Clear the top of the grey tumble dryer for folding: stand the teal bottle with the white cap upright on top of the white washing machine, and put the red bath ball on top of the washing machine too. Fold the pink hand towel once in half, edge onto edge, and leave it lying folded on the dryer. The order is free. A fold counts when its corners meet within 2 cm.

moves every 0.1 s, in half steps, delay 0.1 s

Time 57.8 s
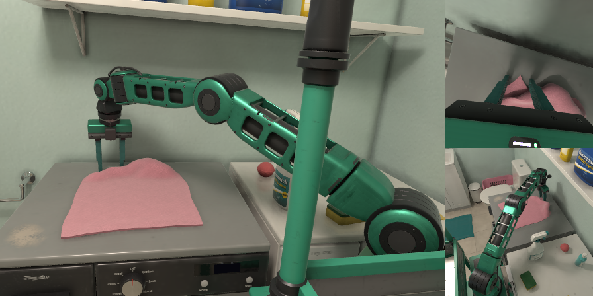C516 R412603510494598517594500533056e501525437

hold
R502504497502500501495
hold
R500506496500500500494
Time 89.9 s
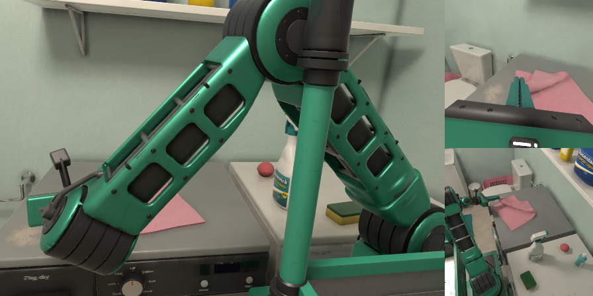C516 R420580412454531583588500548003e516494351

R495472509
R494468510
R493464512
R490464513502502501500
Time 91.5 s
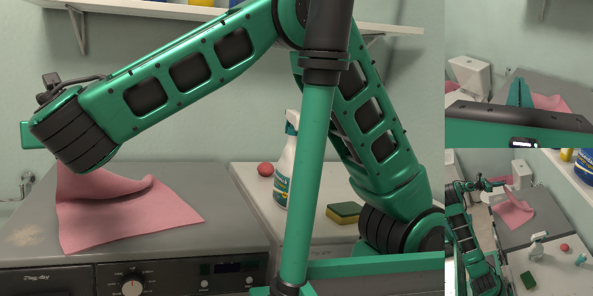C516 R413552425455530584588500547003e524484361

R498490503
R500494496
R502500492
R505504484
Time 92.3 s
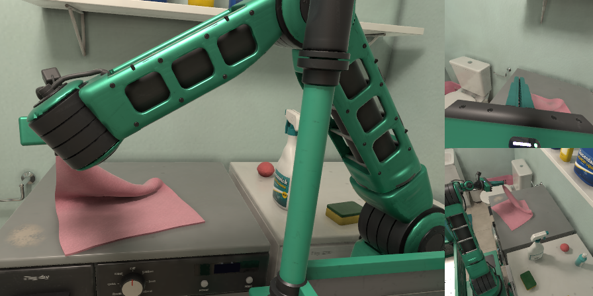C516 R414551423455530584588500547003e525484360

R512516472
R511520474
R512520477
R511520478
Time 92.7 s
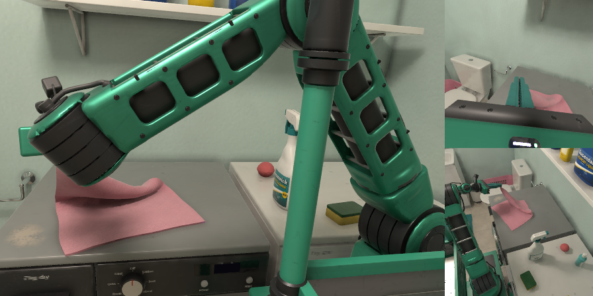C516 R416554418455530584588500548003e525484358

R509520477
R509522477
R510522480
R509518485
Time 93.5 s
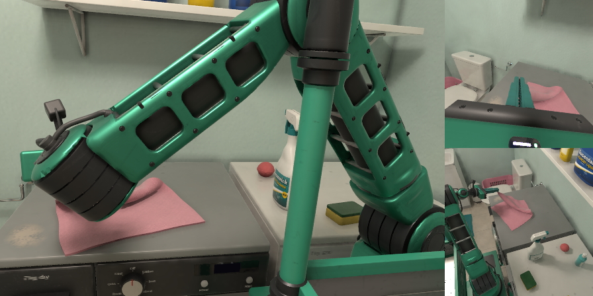C516 R420561412455530584588500547003e524486354

hold
hold
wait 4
R500504496
R501508494
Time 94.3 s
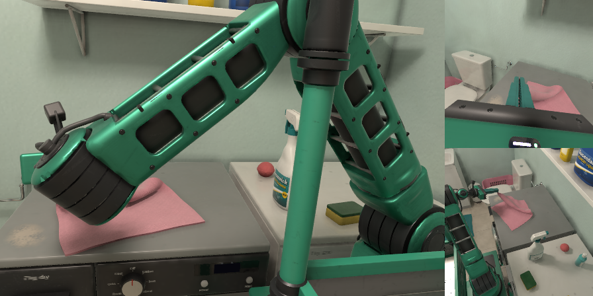C516 R420562411455530584588500547003e523487354

R503512490500498500500
R504514489
R505518487
R506524485500498500500
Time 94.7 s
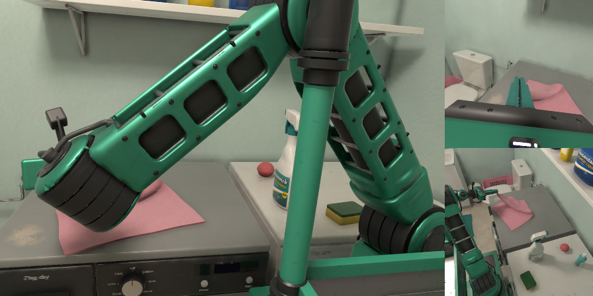C516 R421564410454530584588500548003e523487354

R506524482
R506524482
R508528484498498499500e484506519
R508528486e482506522
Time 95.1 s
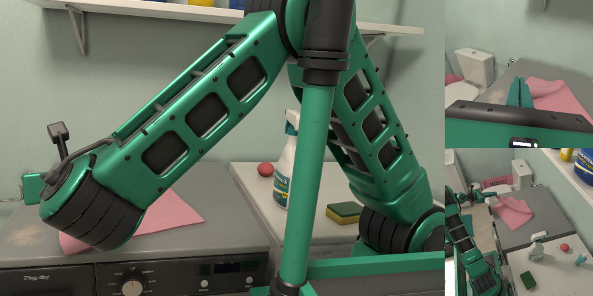C516 R422569407453530583587500549003e522489352

R505528487500500500500
R505528484
R505530487
R506528490e482510515
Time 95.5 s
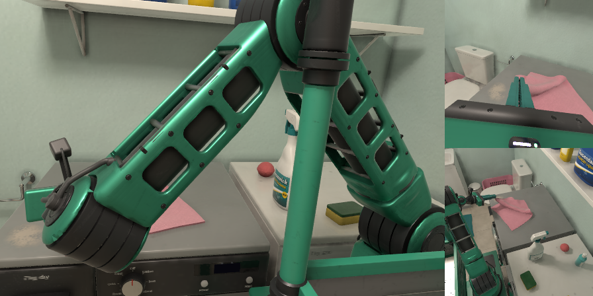C516 R423575404453531583587500549003e520491352

R505524491e483510518
R504520493
R502516492
R500512496
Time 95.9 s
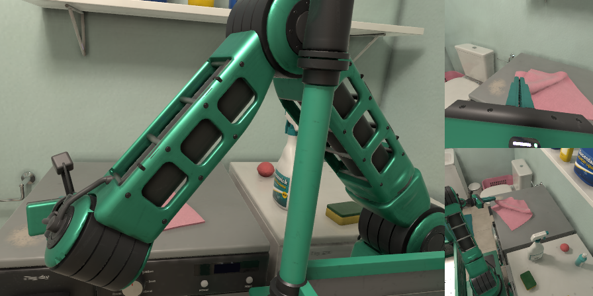C516 R424580403453531583587500549003e517493351

hold
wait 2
R500504496
R500508493502500501500
R500514488503500502500
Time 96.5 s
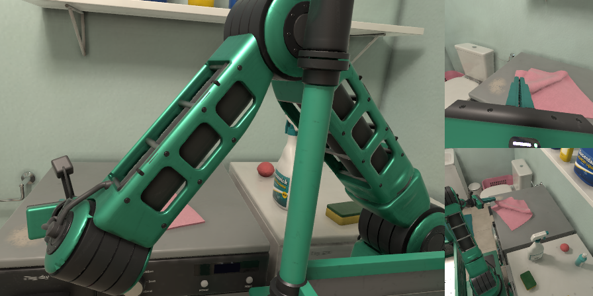C516 R424581403453531583587500549003e516494351

R500518488505500503500e478518510
R500520488505500503500
R499524490508500502500
R499526486508498502500
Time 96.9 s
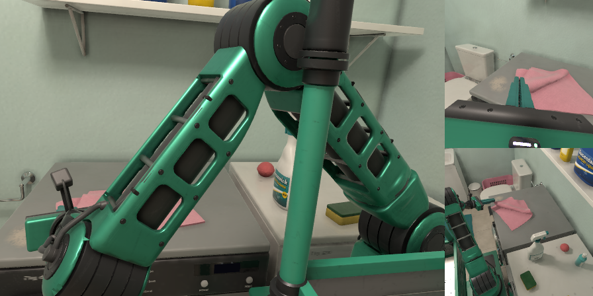C516 R424584401453528584587500549003e513498350

R499526490507500504500
R499522490505500503500
R499522490505500503500e475524511
R498516492
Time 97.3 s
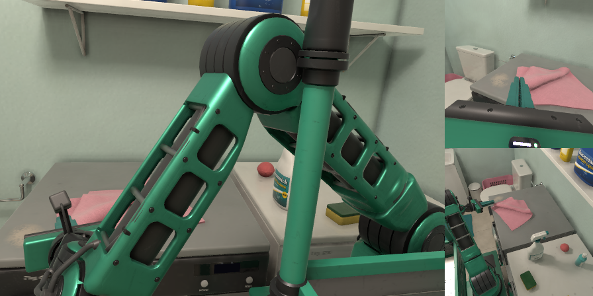C516 R424589399452523585587500549003e509504345

R498514496503500502500
hold
hold
hold
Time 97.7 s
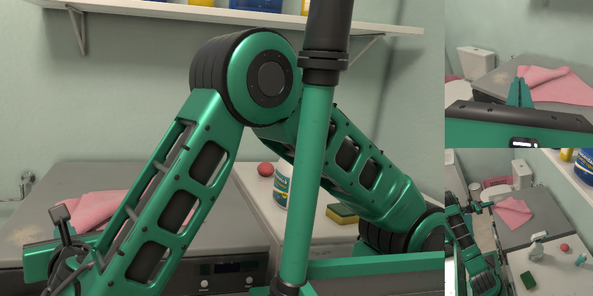C516 R424592398452520585587500549003e507508345

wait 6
R499502497500500500522
hold
hold
hold
hold
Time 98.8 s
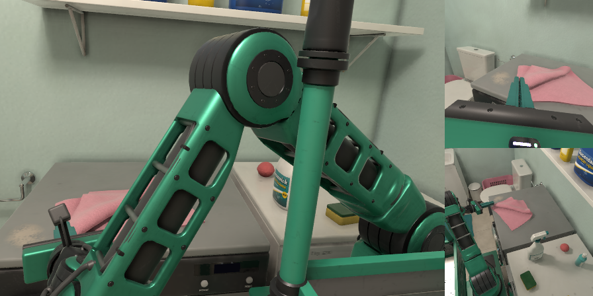C516 R424592398452521585587500549003e507508345

hold
hold
hold
R501502498500500500540
R501502498500500500540
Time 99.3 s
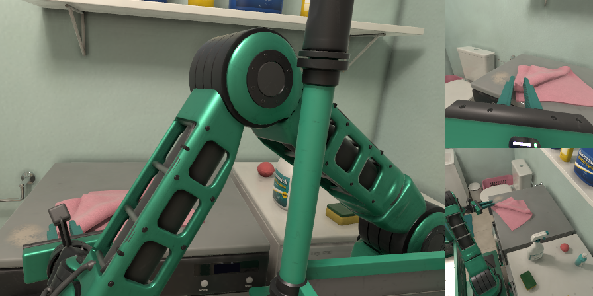C516 R424592398452521585587500549025e507508345

R501500498500500500515
R499500497
hold
R499498497
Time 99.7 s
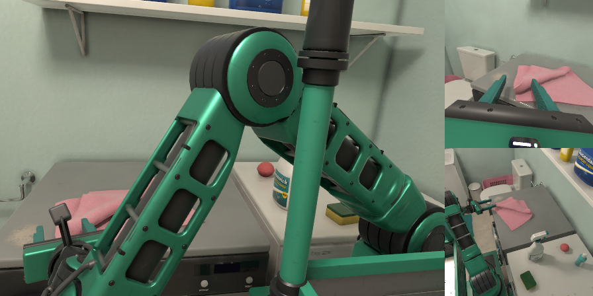C516 R424592398452521585587500549070e507507345

R501492498499500497500
R501484498495500497500
R501476498493500496500
R501468498491500495500e527456525
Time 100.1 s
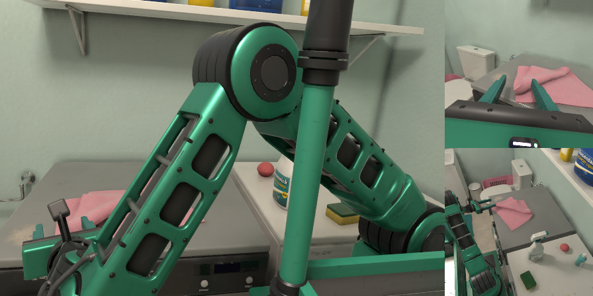C516 R424590398452523585587500549070e508505346

R499466497490500494500e531452526
R499460497490500494500
R500460500490500494500
R502468497491500495500
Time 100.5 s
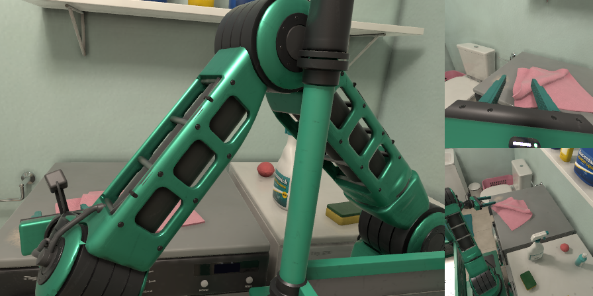C516 R424582398453530583587500549070e515496349

R502472497493500496500
R500482496493500496500
R499488497
R499494497
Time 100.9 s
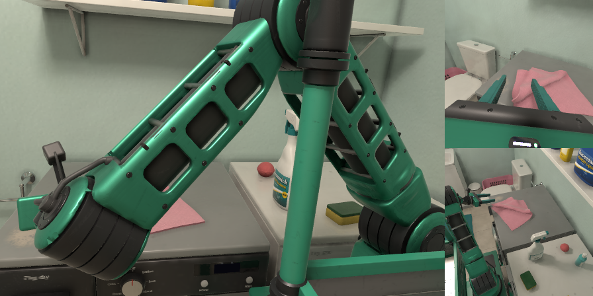C516 R424576398454537581587500549070e519491353

hold
hold
hold
R498502503498498499500
R498502511495498497504e511482525
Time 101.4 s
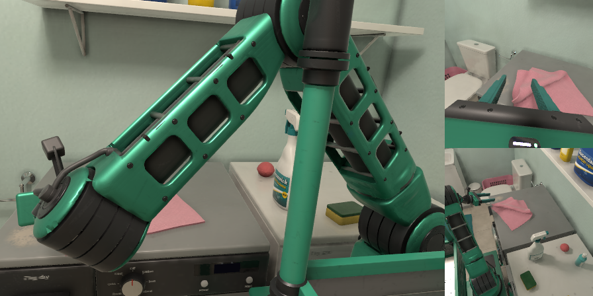C516 R424576398454537581587500549070e520490353

R498500522491496492500e518474536
R497502528487494490500
R495502544484492488500
R494502545480490486500
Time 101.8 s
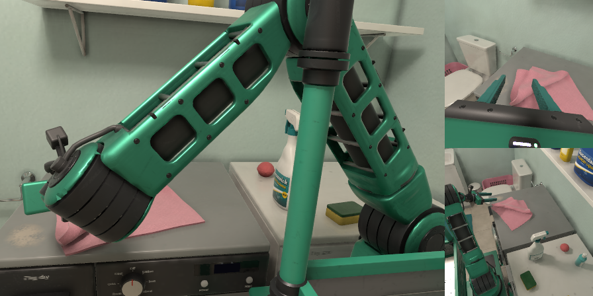C516 R424576403454544577586499552074e523486358

R496500554477490484500e533458592
R497504552475490483500
R495506555474488482500
R492506549474488482504
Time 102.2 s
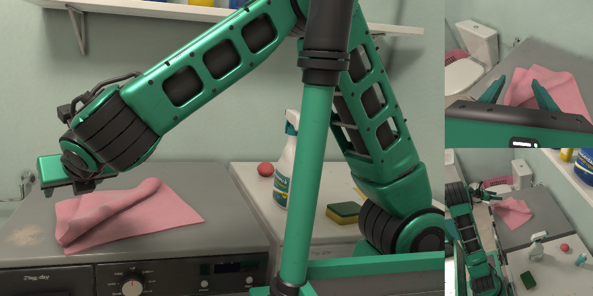C516 R422576414455560566582498558074e530478373

R493506551474488482500
R492508549474488482500
R494506550475488483500
R492506544475488483500
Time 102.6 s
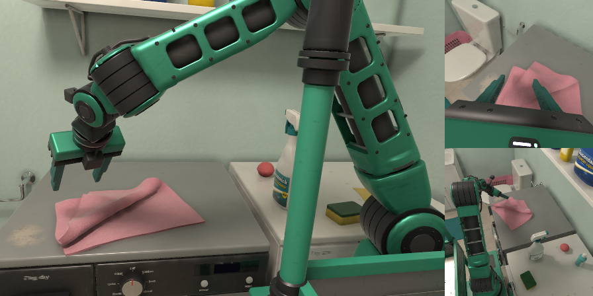C516 R421577425460577550576498565078e535474385

R494506545476490481500
R495508544478490478500
R495510544479488476500
R495510544479490476504
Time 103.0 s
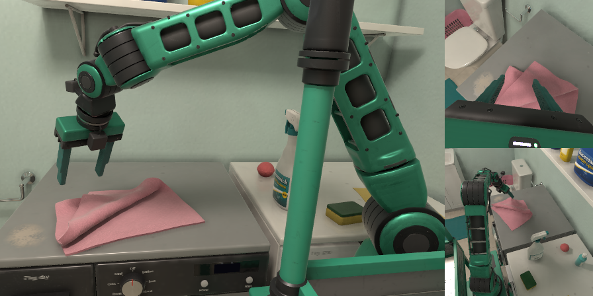C516 R419579434468589534571498571078e533475394

R496514542479490476500
R496518537480490479500
R495518539480490479500
R495518536481490477500
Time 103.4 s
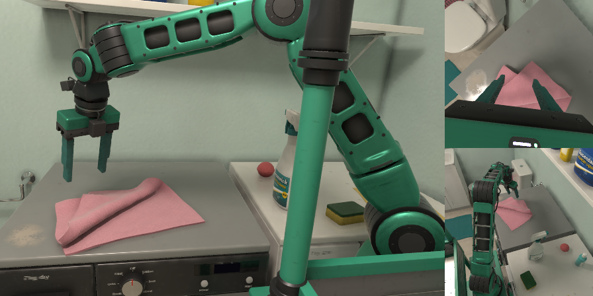C516 R418581444482597518565498576079e525482403

R495522539479490476500
R496524535479490476500
R496524535481490477500
R494522526484490481500
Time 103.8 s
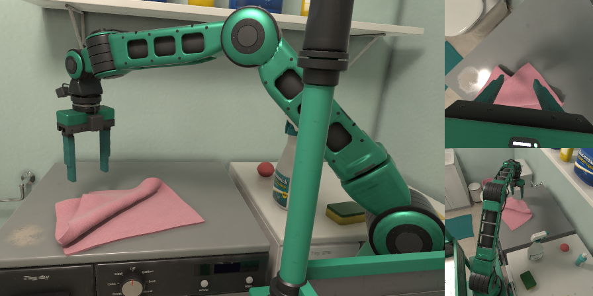C516 R417585452499600503559498581082e513495412

R496520526487492483500
R499516518489494487500
R498512508492496490500
R501508505495498492500
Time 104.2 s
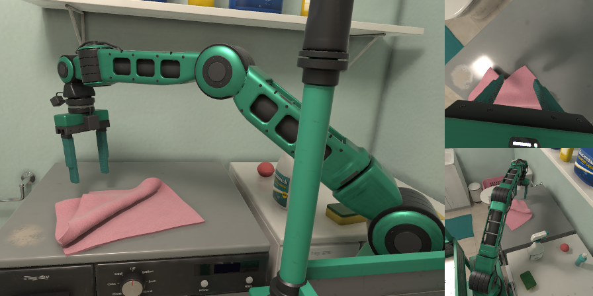C516 R416589458511599493553500585082e502511419

R501504498498498496500
R502504497
hold
hold
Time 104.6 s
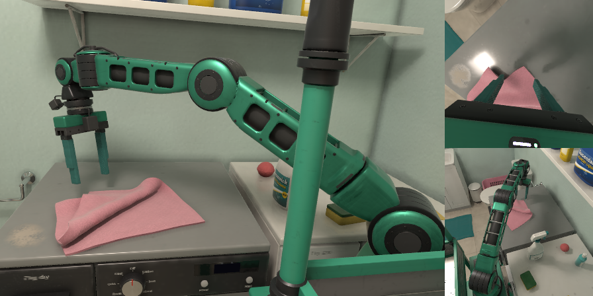C516 R416589459515598491552500585082e499516421

R501504498501500503503
R501510503503500507511
R500518507507498511500
R502526508511498513513
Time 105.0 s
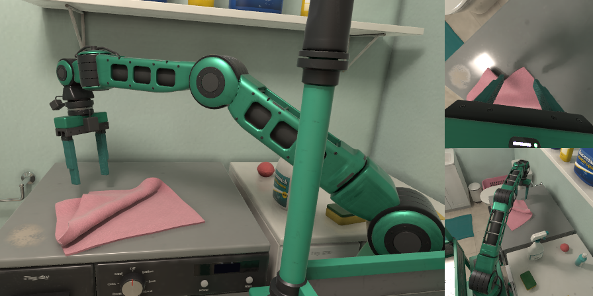C516 R416591459513599492552500585087e500514421

R502532508510498515500
R501536505509496517500
R502534501508498514500
R501528494507500509500
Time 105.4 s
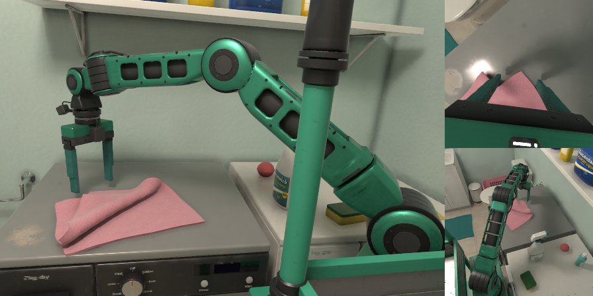C516 R416597461503600498550500586100e506505421

R500524496504500505500
R501516498
hold
hold
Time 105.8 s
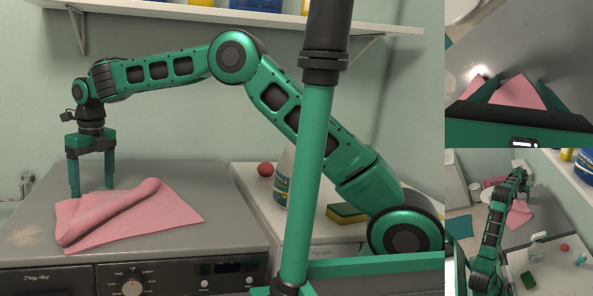C516 R416602461498600501550500587100e509502420

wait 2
R501502498
R501504498
R502506497
R502506497
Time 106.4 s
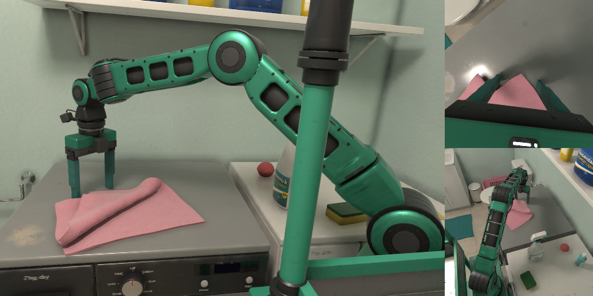C516 R416602461498600501550500587100e509502420

R499506497
R501506498
R501504498
R501504498
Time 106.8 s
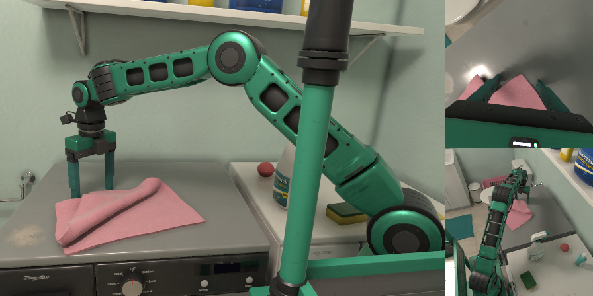C516 R416603461498600501550500587100e508503420

R501508498
R501500498
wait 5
R500502496
R499504497
R499506497
hold
R501506498
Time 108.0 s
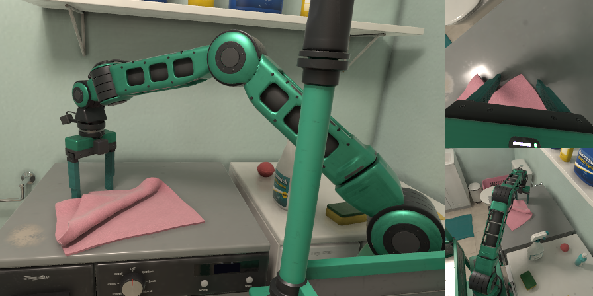C516 R416603461498600501550500587100e508503421

hold
R501506498502500501488
hold
R501506498500500500500
hold
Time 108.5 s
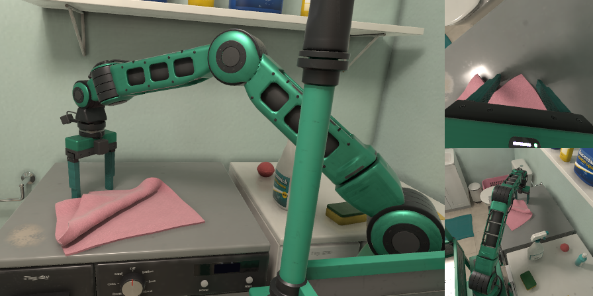C516 R416603461498600501550500587100e509502420

hold
hold
R499506495500500500490
R500504496500500500490
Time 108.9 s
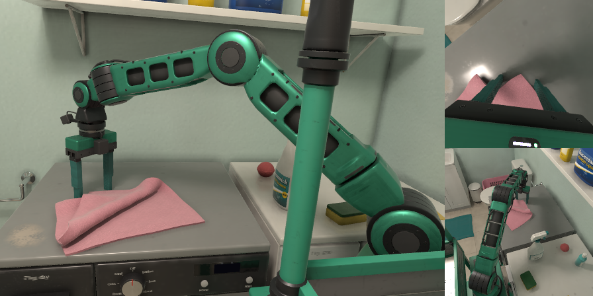C516 R416603461498600501550500587078e508503421

R501506498500500500493
hold
hold
R501506498500500500504
hold
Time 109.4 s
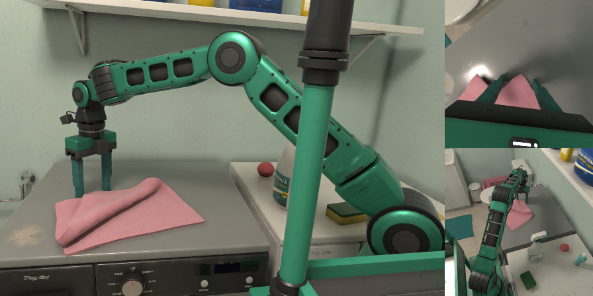C516 R416603461498600501550500587071e508503421

R500504496
R500504496502500501492
hold
R500506496500500500490
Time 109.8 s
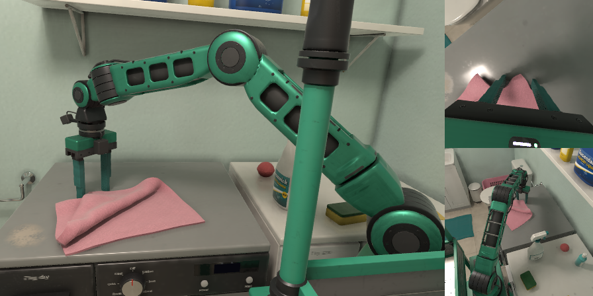C516 R416603461498600502550500587071e508503420

hold
hold
R503506502503500499503
hold
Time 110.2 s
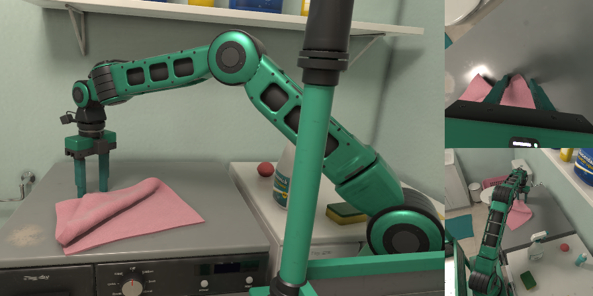C516 R416603461498600501550500587060e509503421

hold
R502504501500500500490
R503504499500500500490
R503504499500500500490
hold
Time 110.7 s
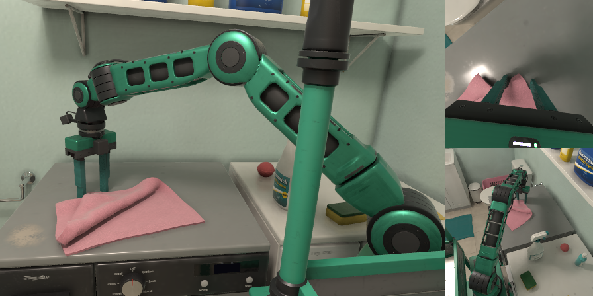C516 R416603461498600501550500587063e509503421

R501506498500500500503
hold
R501504498500500500493
hold
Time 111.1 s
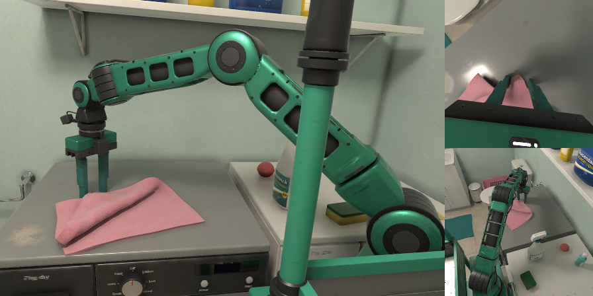C516 R416603461498600501550500587054e509503421

R500504500500500500490
R500506500500500500490
R500504500502500501490
hold
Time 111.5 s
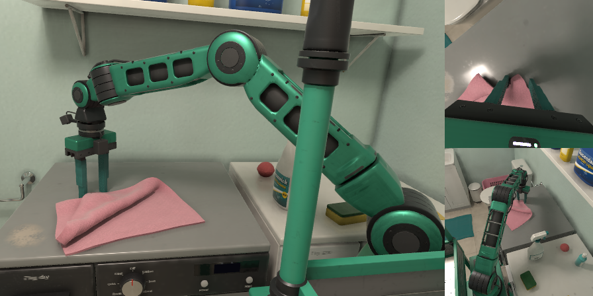C516 R416603461498600501550500587056e508503421

hold
R501504498500500500500
hold
R501506498
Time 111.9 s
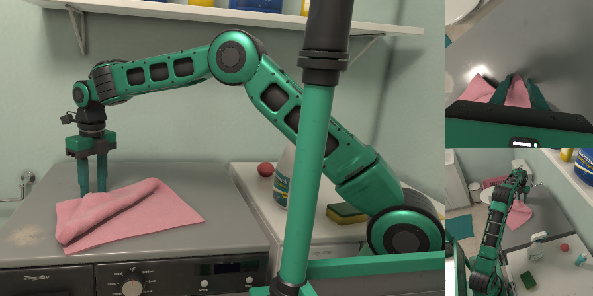C516 R416603461498600501550500587046e509503421

R501504498500500500492
hold
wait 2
R501506498
hold
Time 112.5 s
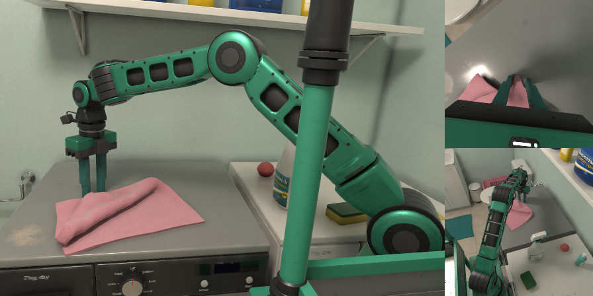C516 R416603461498600501550500587037e508503421

R499504497500500500493
hold
hold
hold
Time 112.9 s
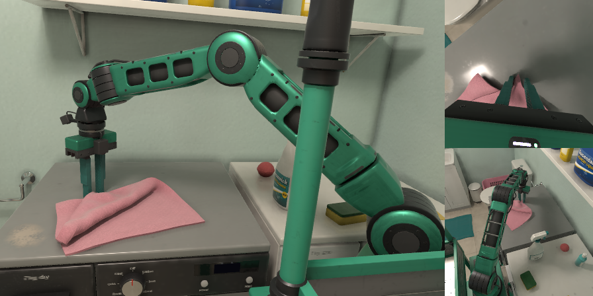C516 R416603461498600501550500587031e508503421

R499504497502500501490
R499504497502500501490
R501504498500500500494
hold
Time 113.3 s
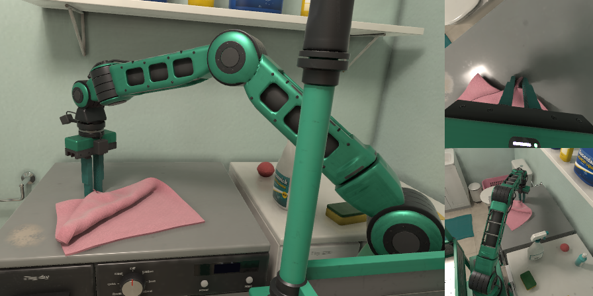C516 R416603461498600501550500587015e508503420

hold
hold
R501504498502500501494
hold
hold
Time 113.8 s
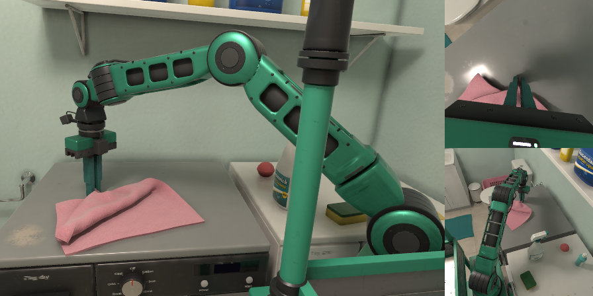C516 R416603461498600501550500587009e508503420

hold
R501504498500500500495
hold
hold
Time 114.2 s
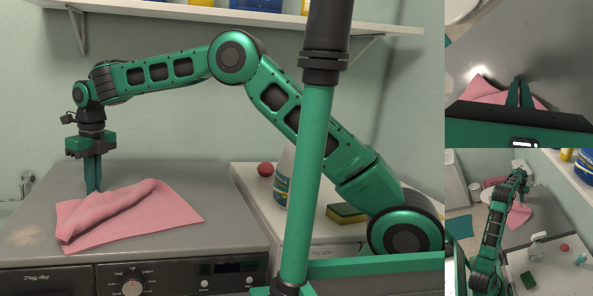C516 R416603461498600501550500587005e508503420

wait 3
R501498498
R503494499
R503484499501500503500
R502476501502502504500
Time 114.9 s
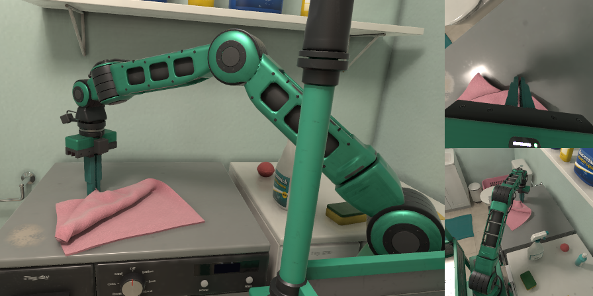C516 R416603461498600501550500587005e509502420

R504468500
R507462500503502502500
R510458499504502505500
R511458497507502509500
